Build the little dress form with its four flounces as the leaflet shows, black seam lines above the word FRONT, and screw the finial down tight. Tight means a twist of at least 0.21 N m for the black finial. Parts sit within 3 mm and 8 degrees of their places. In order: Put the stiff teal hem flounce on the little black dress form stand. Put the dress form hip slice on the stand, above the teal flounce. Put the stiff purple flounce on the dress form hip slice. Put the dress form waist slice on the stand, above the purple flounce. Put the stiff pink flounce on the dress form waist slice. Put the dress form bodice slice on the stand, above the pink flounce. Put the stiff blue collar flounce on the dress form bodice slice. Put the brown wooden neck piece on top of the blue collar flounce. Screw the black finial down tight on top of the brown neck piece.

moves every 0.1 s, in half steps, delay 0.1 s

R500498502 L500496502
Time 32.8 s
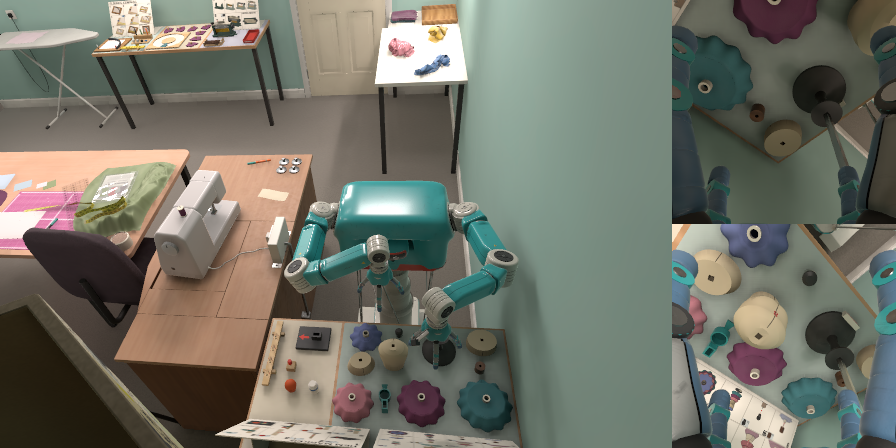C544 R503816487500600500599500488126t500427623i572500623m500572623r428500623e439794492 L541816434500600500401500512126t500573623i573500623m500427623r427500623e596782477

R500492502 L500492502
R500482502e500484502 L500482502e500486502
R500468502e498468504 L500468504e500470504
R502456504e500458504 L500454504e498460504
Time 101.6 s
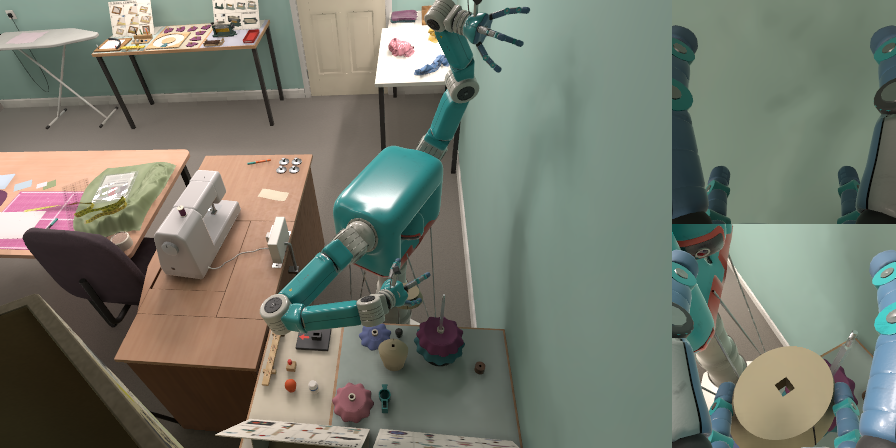C544 R528782469557540572538564434123t500428623i572500623m500564626r436500626e428778443 L597631538573513433444454431126t500573623i573500623m500427623r427500623e582689595

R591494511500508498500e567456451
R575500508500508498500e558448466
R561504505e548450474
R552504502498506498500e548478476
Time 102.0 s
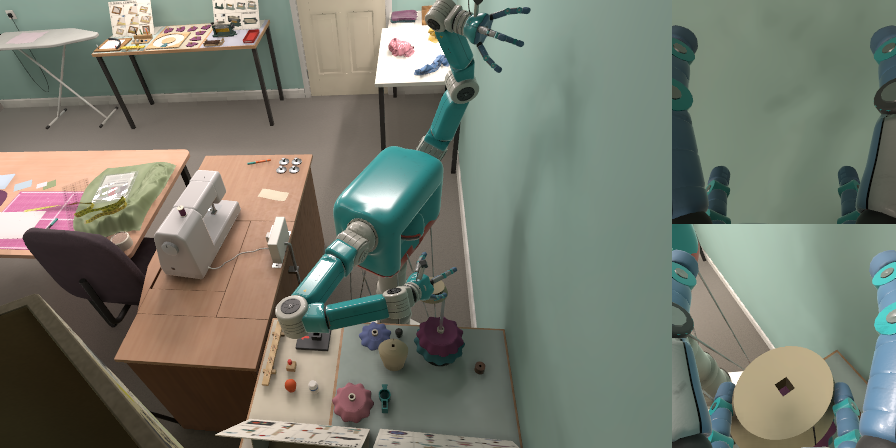C544 R545781471560540570536565433123t500428623i572500623m500564626r436500626e442765432 L597631538573513433444454431126t500573623i573500623m500427623r427500623e581689595

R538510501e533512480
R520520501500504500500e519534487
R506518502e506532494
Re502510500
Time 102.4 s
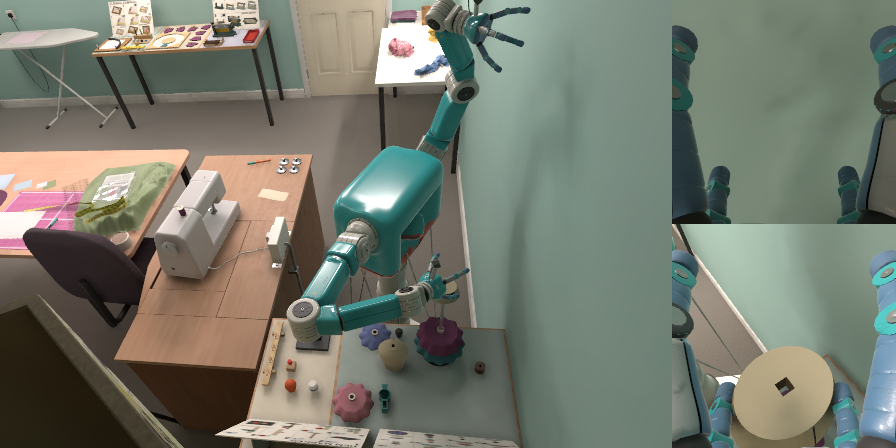C544 R555784472562540567533564431123t500428623i572500623m500564626r436500626e450766428 L597631538573513433444454431126t500573623i573500623m500427623r427500623e582689595

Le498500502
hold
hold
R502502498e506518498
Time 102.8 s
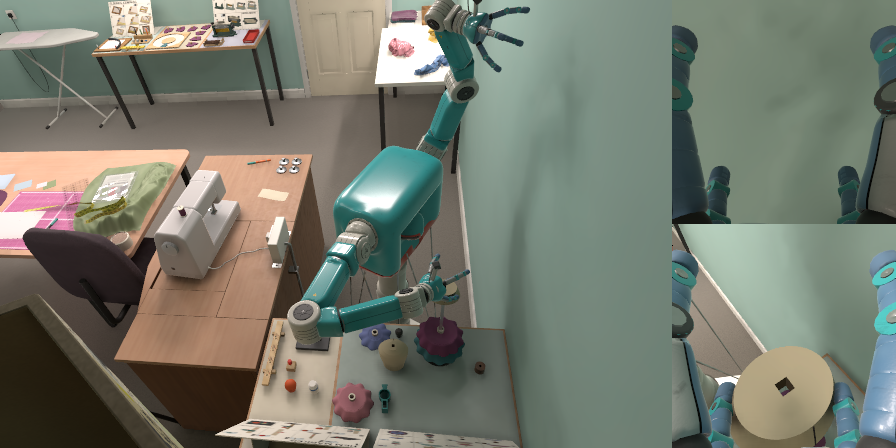C544 R555785472563540567533564431123t500428623i572500623m500564626r436500626e450767428 L597631538573513433444454431126t500573623i573500623m500427623r427500623e582688595

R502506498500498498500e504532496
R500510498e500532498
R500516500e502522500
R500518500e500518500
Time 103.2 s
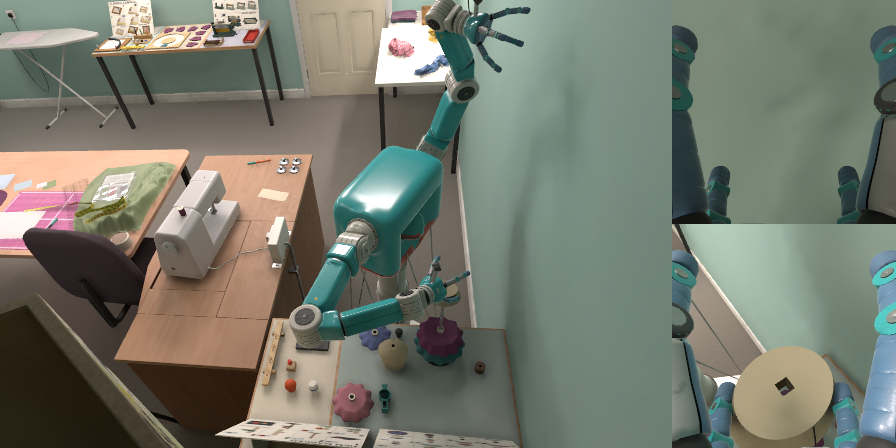C544 R555787471562539568534564431123t500428623i572500623m500564626r436500626e450772427 L597631538573513433444454431126t500573623i573500623m500427623r427500623e582689595

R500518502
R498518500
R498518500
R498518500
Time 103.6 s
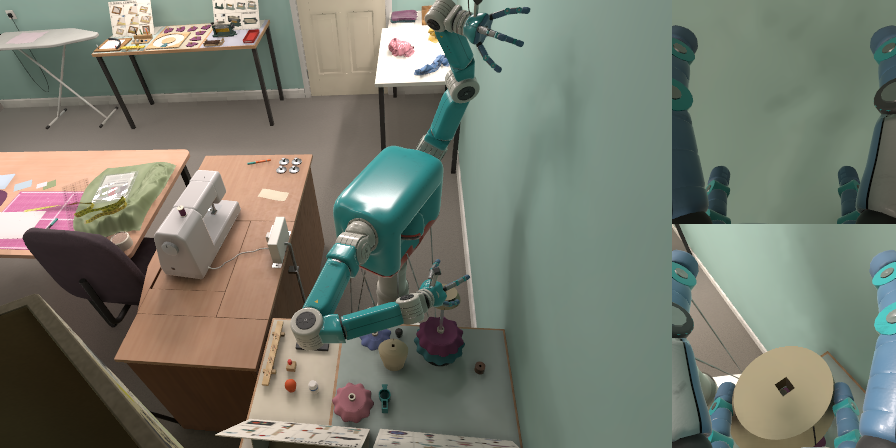C544 R555791471562539568534564431123t500428623i572500623m500564626r436500626e450775428 L597631538573513433444454431126t500573623i573500623m500427623r427500623e582689595

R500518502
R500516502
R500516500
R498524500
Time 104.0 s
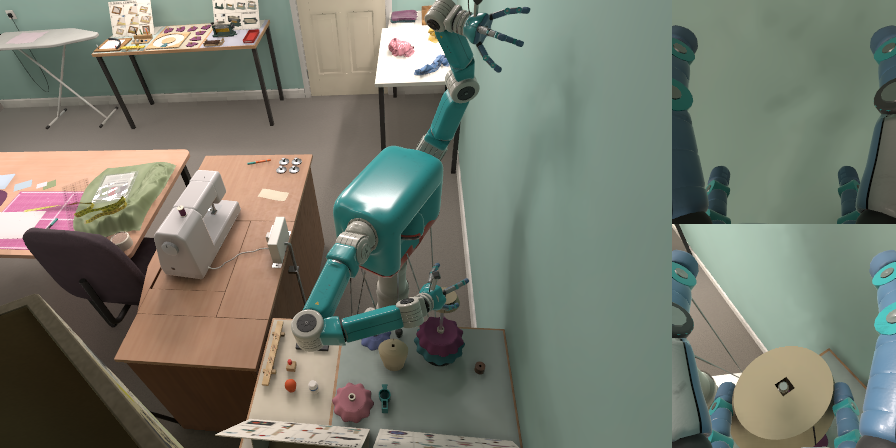C544 R555796471562539568534564431123t500428623i572500623m500564626r436500626e450778428 L597631538573513433444454431126t500573623i573500623m500427623r427500623e582689595

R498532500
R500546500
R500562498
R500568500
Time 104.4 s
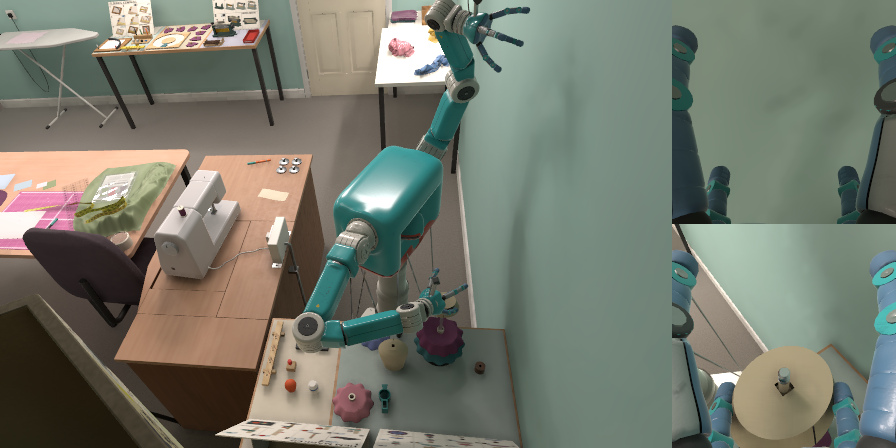C544 R555802471562539568534564431123t500428623i572500623m500564626r436500626e450782428 L597631538573513433444454431126t500573623i573500623m500427623r427500623e582689595

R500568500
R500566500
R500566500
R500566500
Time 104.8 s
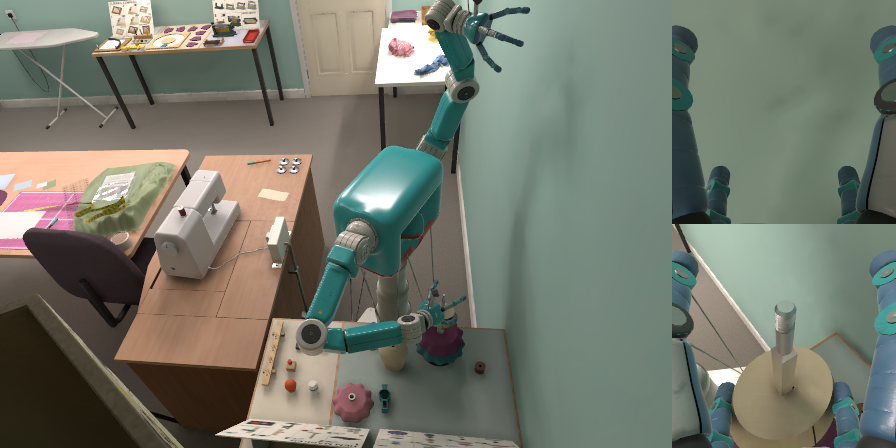C544 R555819471562539568534564431123t500428623i572500623m500564626r436500626e450792431 L597631538573513433444454431126t500573623i573500623m500427623r427500623e582689595

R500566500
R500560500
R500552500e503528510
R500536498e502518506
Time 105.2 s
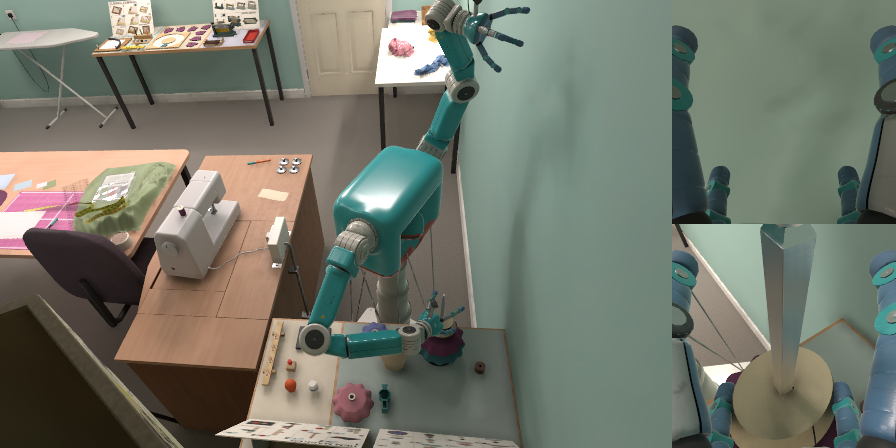C544 R555833471562539568534564431123t500428623i572500623m500564626r436500626e450801434 L597631538573513433444454431126t500573623i573500623m500427623r427500623e582689595

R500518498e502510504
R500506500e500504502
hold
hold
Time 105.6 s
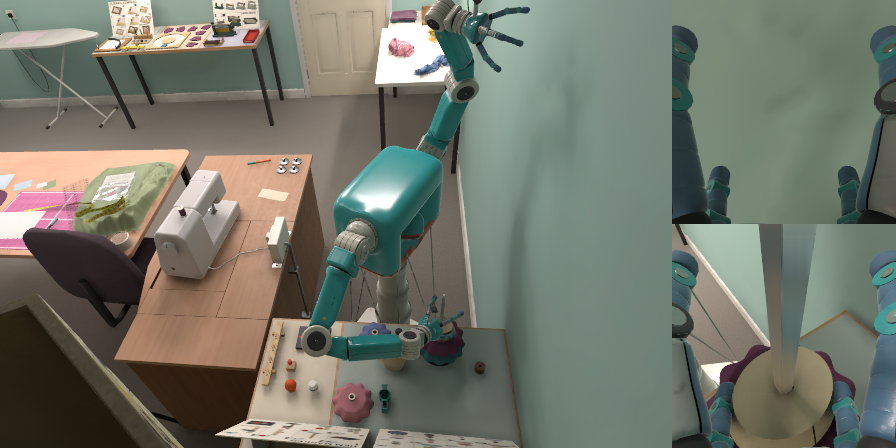C544 R555839471562539568534564431123t500428623i572500623m500564626r436500626e451804435 L597631538573513433444454431126t500573623i573500623m500427623r427500623e582689595

Rm500500501r499500501
Rm500497502r502500502
Rm500494503r505500503
Rm500494503r503500502
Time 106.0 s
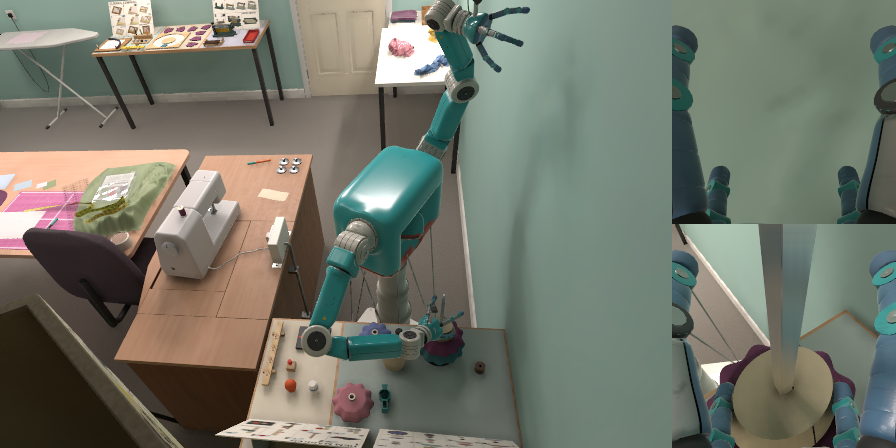C544 R555839471562539568534564431124t500428623i572500623m500565626r435500626e451804435 L597631539573513433444454431126t500573623i573500623m500427623r427500623e582689595

Rm500497501r499500500
Rm500504499r493500498
Rm500509496r490500495
hold
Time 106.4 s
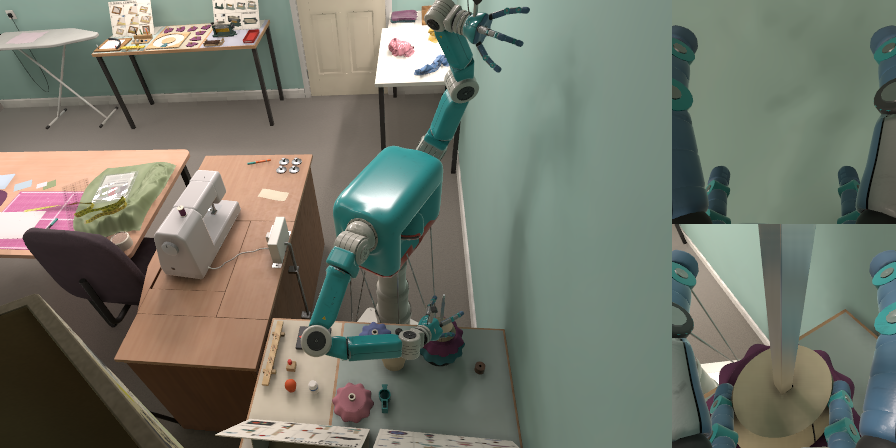C544 R555839471562540567534564431124t500428623i572500623m500565628r432500626e451803434 L597631538573513433444454431126t500573623i573500623m500427623r427500623e582689595

Rm500506498r497500499
Rm500506497r501500501
Rm500506497r503500501
Rr500500499
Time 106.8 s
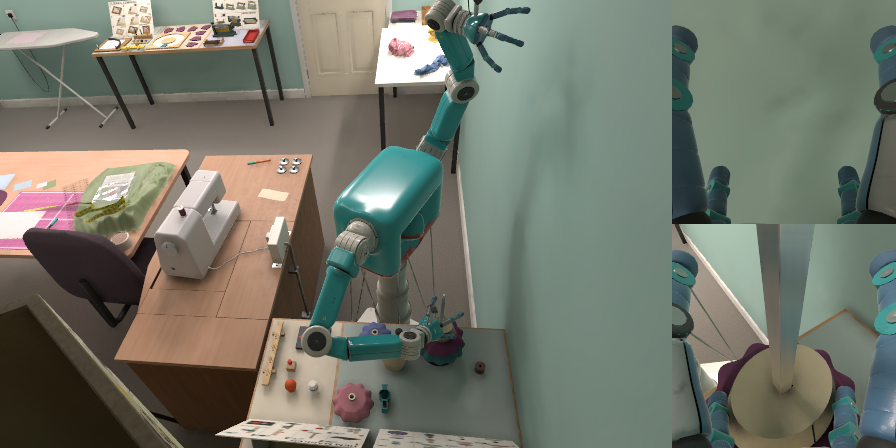C544 R555839471562539567534564431126t500427623i572500623m500571625r425500623e451804435 L597631538573513433444454431126t500573623i573500623m500427623r427500623e582689595

R498492498m500500499r501500499
R489470489
R478448476
R459440457
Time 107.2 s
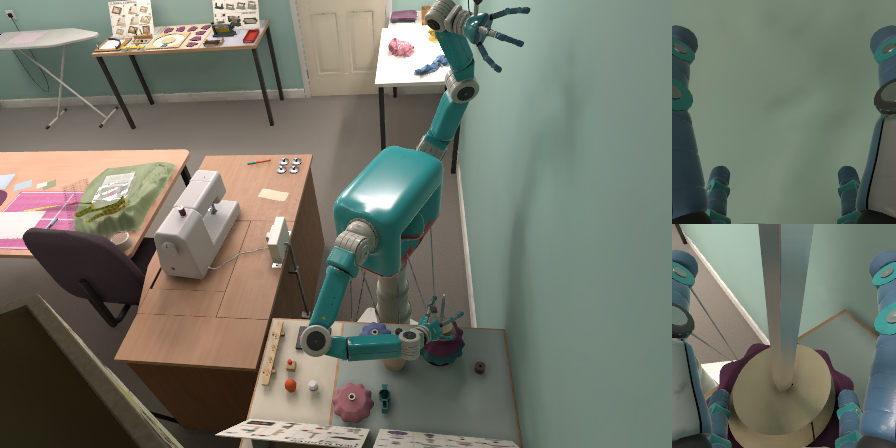C544 R554837470562539567534564431126t500427623i572500623m500573624r427500623e450802434 L597631538573513433444454431126t500573623i573500623m500427623r427500623e582689595

R441444440
R429456433502502500500
R423470436500504500500
R415496442498510502500
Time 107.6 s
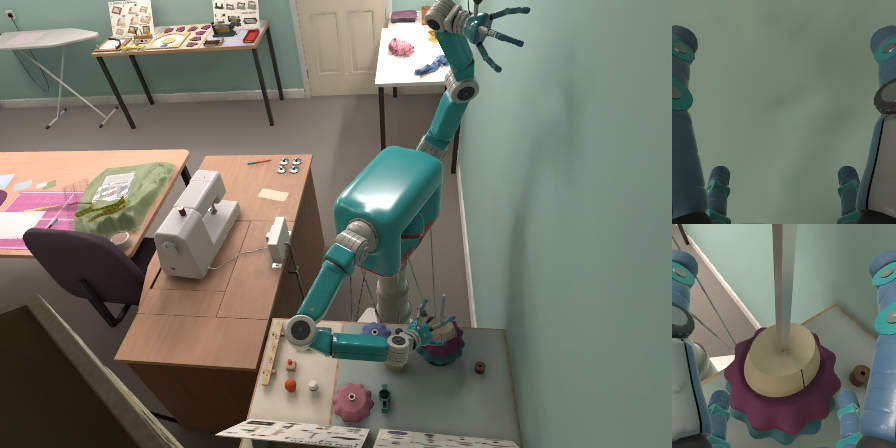C544 R543826458563539567533564431126t500427623i572500623m500572623r427500623e440790436 L597631538573513433444454431126t500573623i573500623m500427623r427500623e582689595

R410522451498514502500e434492553
R407538457498516502500e437514563
R407544461498516504500
R409546463498516504500
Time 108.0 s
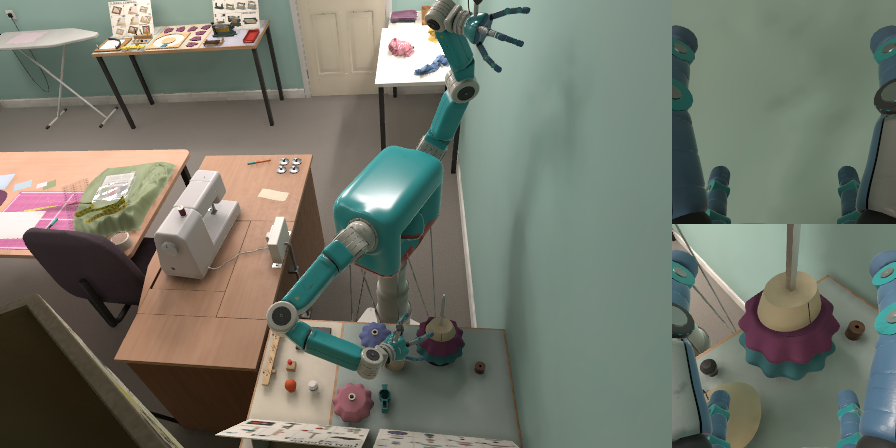C544 R524829447568541560526563427126t500427623i572500623m500573623r427500623e426787447 L597631538573513433444454431126t500573623i573500623m500427623r427500623e582689595

R409546463496516504500
R409546463496516504500
R409546463498516504500
R409544463498516504500e477524546
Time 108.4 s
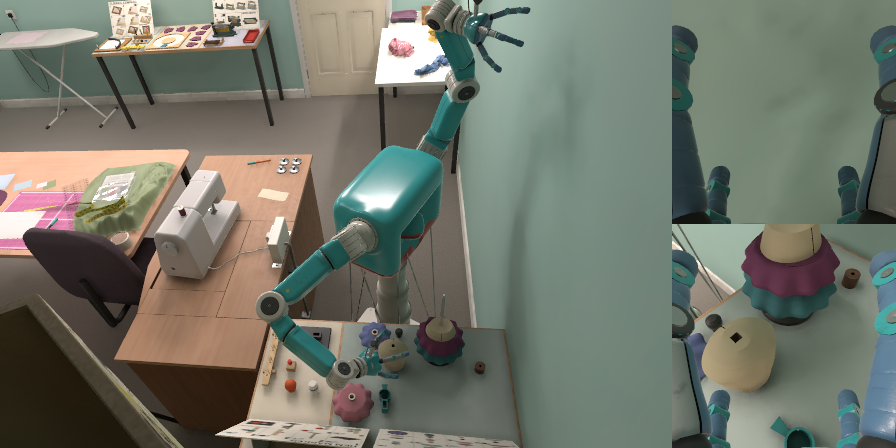C544 R505840438574545551515563423126t500427623i572500623m500573623r427500623e417789458 L597631538573513433444454431126t500573623i573500623m500427623r427500623e582688595

R409542463498516506500e483524541
R409542463498518506500
R413546464498516506500
R426554469498514504500
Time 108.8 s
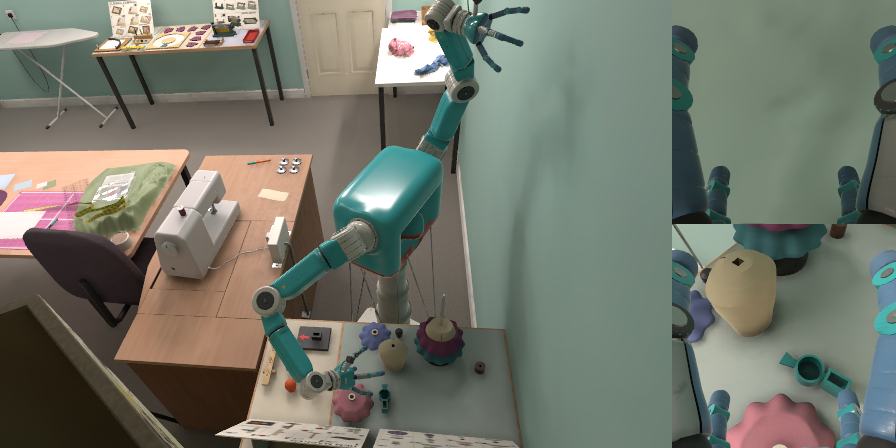C544 R485850430578548540503562422126t500427623i572500623m500573623r427500623e413793467 L597631538573513433444454431126t500573623i573500623m500427623r427500623e582688595

R444556476498510504500
R471542486498506502500
R492526495
R500510500
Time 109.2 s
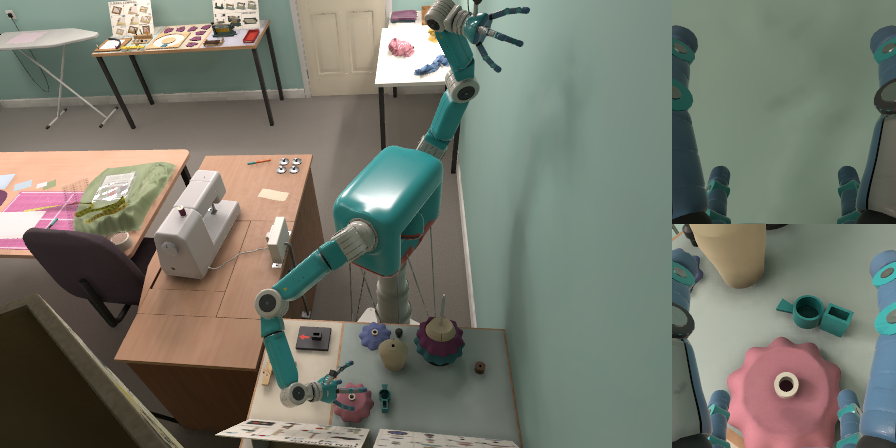C544 R473860425580550534495561421126t500427623i572500623m500573623r427500623e415799468 L597631538573513433444454431126t500573623i573500623m500427623r427500623e582688595

hold
hold
hold
Rm500498500r504500501
Rm500485505r515500505
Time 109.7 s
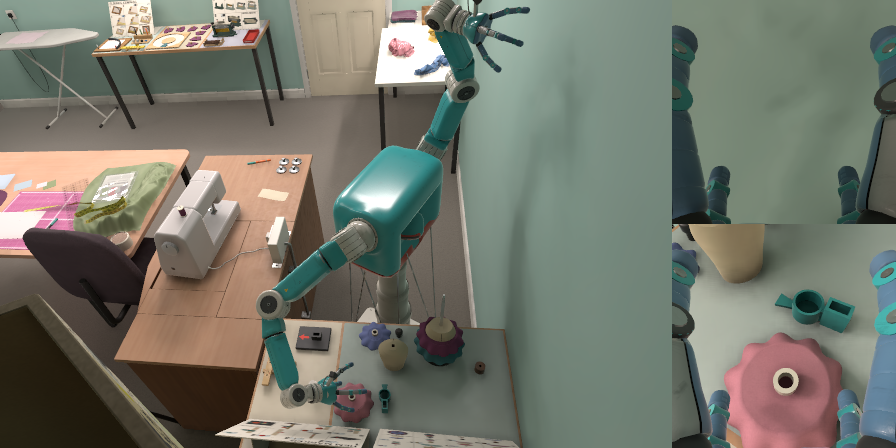C544 R473863425580550533495561421126t500427623i572500623m500572623r427500623e415800468 L597631538573513433444454431126t500573623i573500623m500427623r427500623e582688595

Rm500485504r515500504
Rm500485504r515500504
Rm500487502r515500502
Rm500489501r512500501
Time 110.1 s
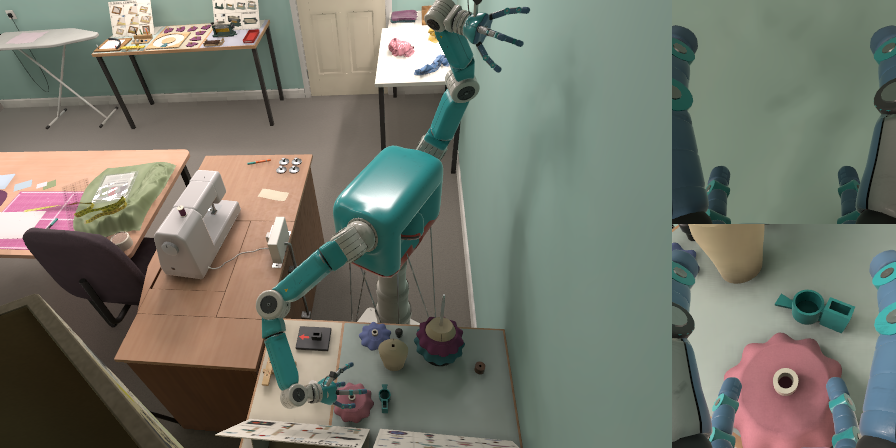C544 R473863425580550533495561421118t500427623i572500623m500558627r442500627e415800468 L597631538573513433444454431126t500573623i573500623m500427623r427500623e582688595

Rm500491500r509500500
Rm500493500r507500500
Rm500494499r506500499
Rm500494499r506500499
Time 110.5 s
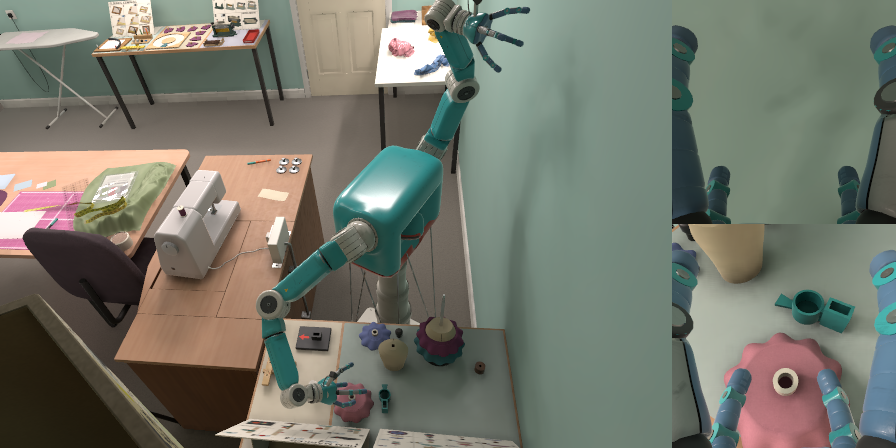C544 R473863425580550533495561421106t500428623i572500623m500547628r454500628e415800468 L597631538573513433444454431126t500573623i573500623m500427623r427500623e582688595

Rm500495499r505500499
Rm500495499r505500499
R500500500m500495499r504500499
R502516500m500496498r504500498
R504532500m500496498r503500498
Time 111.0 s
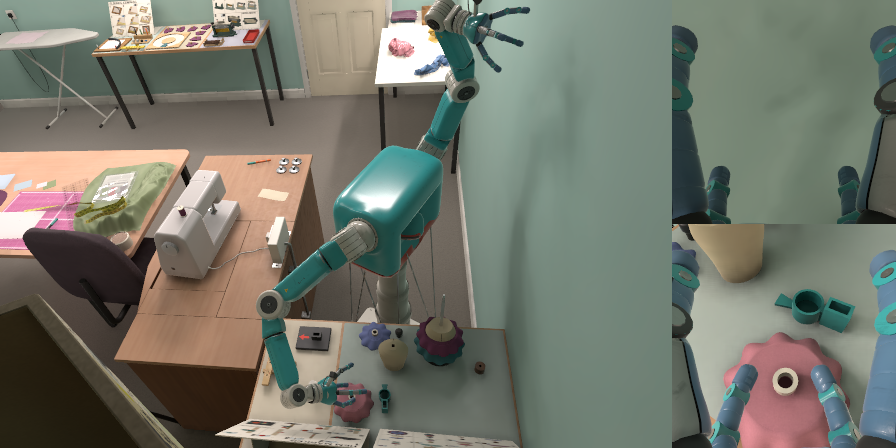C544 R473863425580550533495561421097t500428623i572500623m500538627r463500626e415800468 L597631538573513433444454431126t500573623i573500623m500427623r427500623e582688595

R506538500m500496498r503500498
R504538500m500496498r504500498
R502530500500500502500m500497498
R500524500m500498499
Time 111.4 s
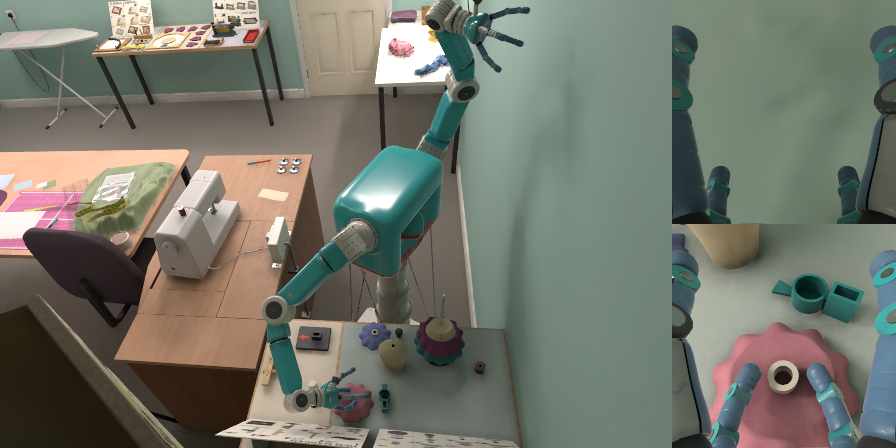C544 R474872424580550534495561421092t500427623i572500623m500533624r467500624e419806467 L597631538573513433444454431126t500573623i573500623m500427623r427500623e582688595

R500516500
R500508500
R500504500
Rr499500500
